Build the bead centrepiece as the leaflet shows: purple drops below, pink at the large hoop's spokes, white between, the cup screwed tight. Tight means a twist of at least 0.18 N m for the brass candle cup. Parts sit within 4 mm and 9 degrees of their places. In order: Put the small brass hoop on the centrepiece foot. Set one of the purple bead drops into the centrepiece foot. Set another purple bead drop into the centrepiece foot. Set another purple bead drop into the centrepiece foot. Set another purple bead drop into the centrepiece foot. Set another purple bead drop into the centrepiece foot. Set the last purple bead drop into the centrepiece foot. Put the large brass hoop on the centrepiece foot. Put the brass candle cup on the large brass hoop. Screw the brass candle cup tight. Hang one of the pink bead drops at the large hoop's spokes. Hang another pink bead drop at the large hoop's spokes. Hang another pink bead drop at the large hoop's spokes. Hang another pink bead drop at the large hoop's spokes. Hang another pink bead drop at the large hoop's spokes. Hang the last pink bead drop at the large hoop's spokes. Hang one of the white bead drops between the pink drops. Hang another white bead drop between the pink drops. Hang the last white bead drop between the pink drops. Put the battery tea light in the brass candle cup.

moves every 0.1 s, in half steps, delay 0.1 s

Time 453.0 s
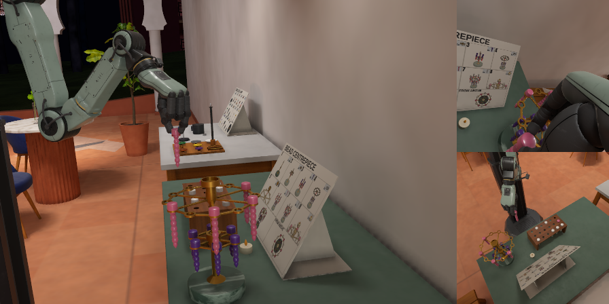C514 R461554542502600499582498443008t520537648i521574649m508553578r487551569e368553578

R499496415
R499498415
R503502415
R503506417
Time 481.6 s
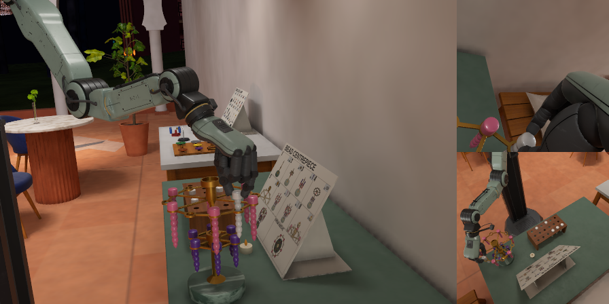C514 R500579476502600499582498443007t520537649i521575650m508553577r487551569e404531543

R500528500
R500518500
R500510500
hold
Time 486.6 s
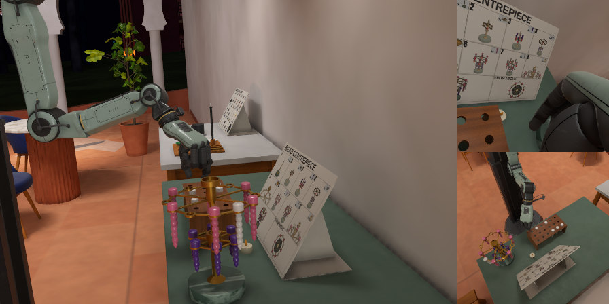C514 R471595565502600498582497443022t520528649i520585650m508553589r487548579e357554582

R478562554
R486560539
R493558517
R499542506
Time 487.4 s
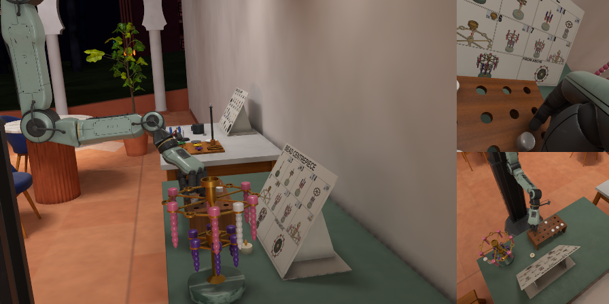C514 R467616576502600498582497443022t520528649i520585650m508553589r487548579e352554582

R500502500t500501500i500499500
Rt500502500i500498500
R502504500t500503499i501495499
R502504500t499501500i500497500
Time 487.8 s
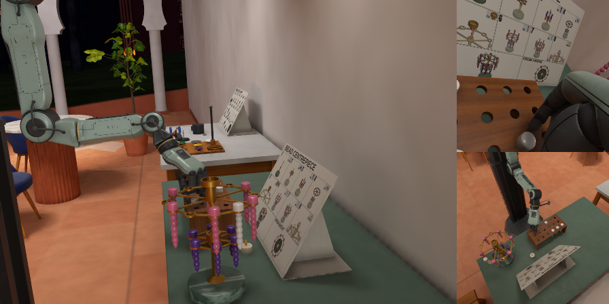C514 R467616576503600499582497443020t520529649i520584650m508553589r487548579e352554582

Rt500504500i501495500
Ri500495500
Rt500504500i500494500
Rt500505500i500495500
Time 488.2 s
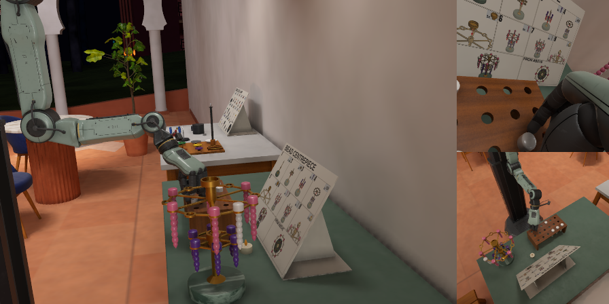C514 R467616576502600499582497443015t519531649i521578650m508553589r487548579e352554582

Rt500505500i501495500
Rt500505500i501494500
Rt500506500i500496500
Rt500503500i500500499
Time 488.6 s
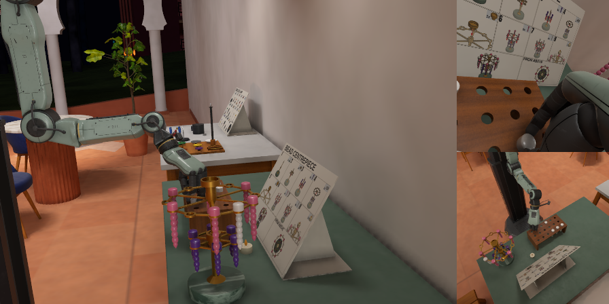C514 R467616576502600499582497443010t519534649i521573651m508553589r487548579e352554582

Rt501505498i501494498m500500499
Rt500508498i501491498m500500496r500500497
Rr500500496
Rm500500496
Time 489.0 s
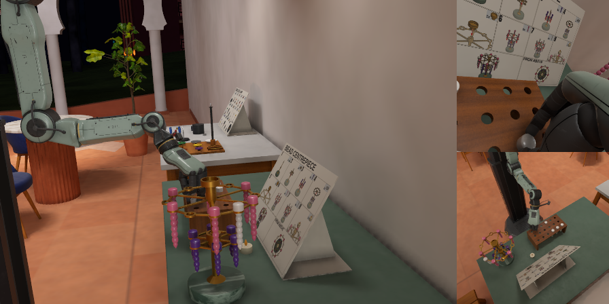C514 R467616576503600499582497443008t519535649i521572651m508553587r487548578e353554582

Ri501493498m500500496r500500497
Rt501507498m500500496r500500497
hold
Rm500500496r500501497
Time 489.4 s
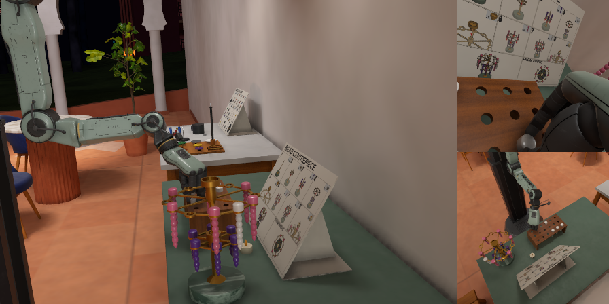C514 R467616576503600499582497443008t519535649i521572651m508553582r487548573e353554582

hold
R498494500
R498482498m500500499r500501498
R500460500
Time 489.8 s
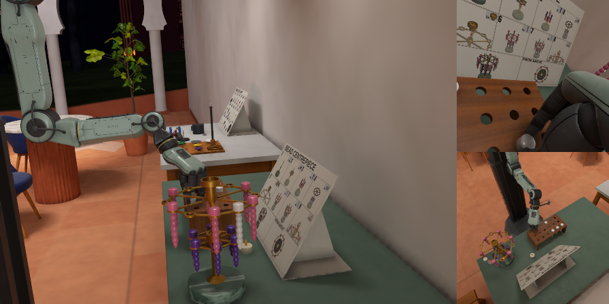C514 R467615576502600499582497443008t520535649i521572651m508553579r487550571e352554582

R500438500
R500422500
R500414500
R500414498
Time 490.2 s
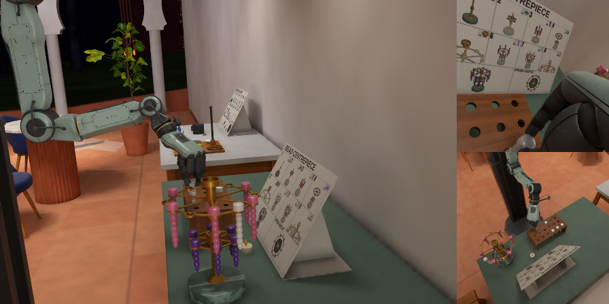C514 R467601576503600498582497443008t520535649i521572651m508553578r487550569e352554582

R501416492
R503418479500502502500
R505420465500504502500
R505426453500506500500
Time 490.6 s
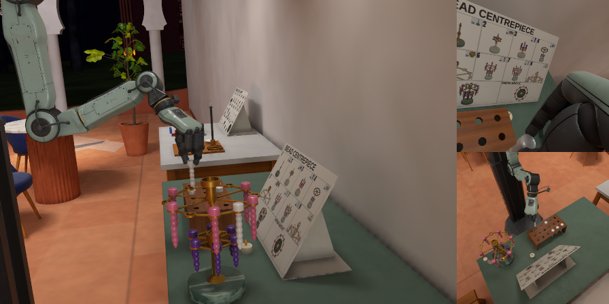C514 R467582573503600499582497442008t520535649i521572651m508553578r487550569e356554583

R503432445500508500500
R505438439500510502500
R508444436498512502500
R509450430498512500500
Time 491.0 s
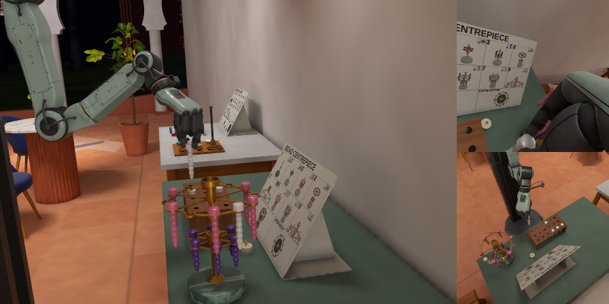C514 R468567560503600499578497437008t520535649i521572651m508553578r487550569e364554582

R508454424498512500500
R508458420500514500500
R507462418500514500500
R507472416498514500500
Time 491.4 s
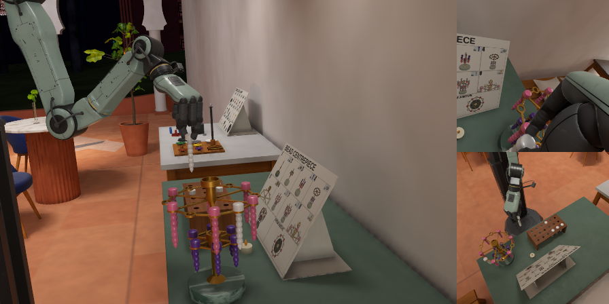C514 R470558543503600499571497430008t520535649i521572651m508553578r487550569e374552578

R505482416498516500500
R504486412498516500500
R502488411498516500500
R504492410498518500500
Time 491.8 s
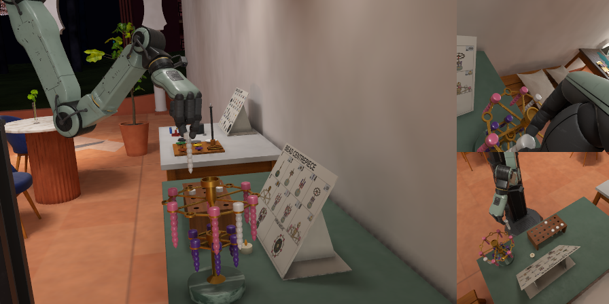C514 R471553523502600499562498422008t520535649i521572651m508553578r487550569e383549571

R504496410498518500500
R504498412498518500500
R507500414498520500500
R507500414498520498500
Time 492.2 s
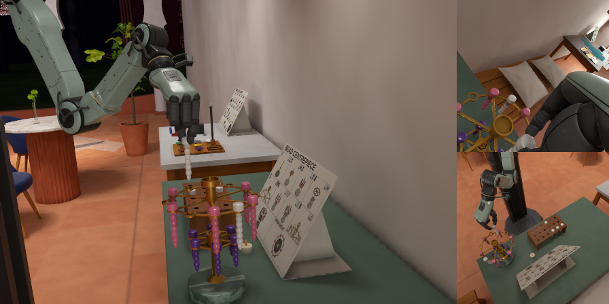C514 R472553503501600498551498414008t520535649i521572651m508553578r487550569e389546563

R504498412498518498500
R504498412498518500500
R505502416498520500500
R505514428498518498500
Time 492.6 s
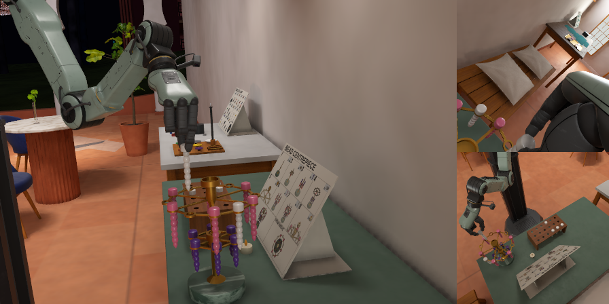C514 R473553483501600498538498407008t520535649i521572651m508553578r487550569e395541554

R505524444498512498500
R503524469498508500500
R502520489
R502512500
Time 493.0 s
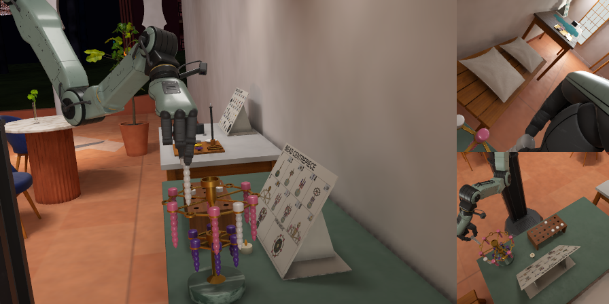C514 R474557472500600498529498404008t520535649i521572651m508553578r487550569e398537548

hold
hold
R500500502
R500502500
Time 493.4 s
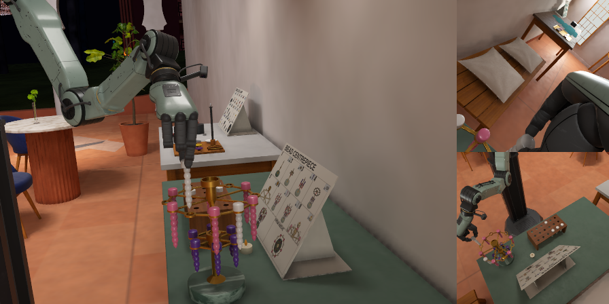C514 R474558473501600497530497404008t520535649i521572651m508553578r487550569e398538549

R502504498
R501506496
R501514494
R499526496
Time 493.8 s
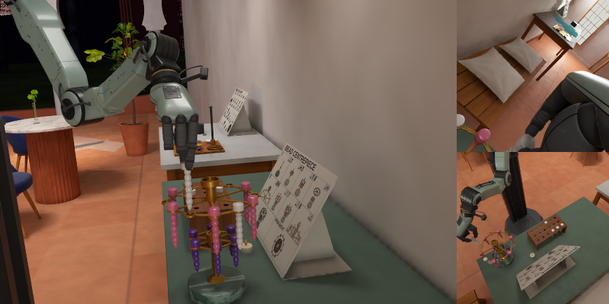C514 R474560472501600497530497404008t520535649i521572651m508553578r487550569e398538549

R500534498
R500538500500500498500
R500540502
R498540500
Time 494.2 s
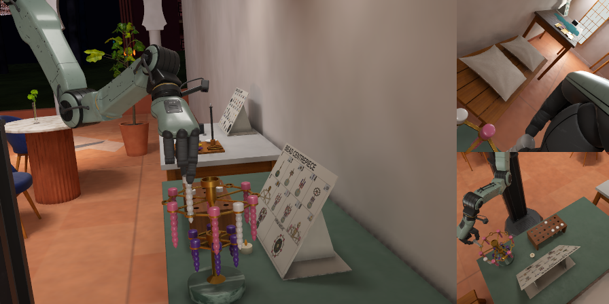C514 R474568471501600498530497404008t520535649i521572651m508553578r487550569e396539550

R498538500t499507499r500501500
R498540500
R498538502
R498536500
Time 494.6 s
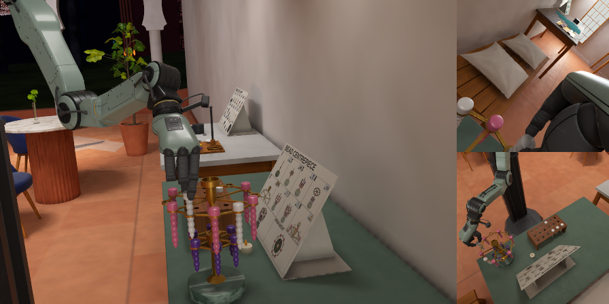C514 R474577471501600498530497404008t518535649i521572651m508553578r487551569e394540551

R500534500
R500530502
R500520502t502507498
R500512500
